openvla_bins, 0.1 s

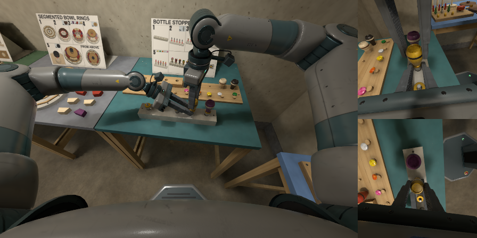R 62 -71 508, 0 59 80, -41 73 -54, 40. L 53 -41 552, 84 40 36, -13 80 -59, 26. Base. Camera 470, 0 -59 -80

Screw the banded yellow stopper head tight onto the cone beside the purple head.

128 129 129 128 153 162 60 128 128 128 128 128 128 0 128 128 128
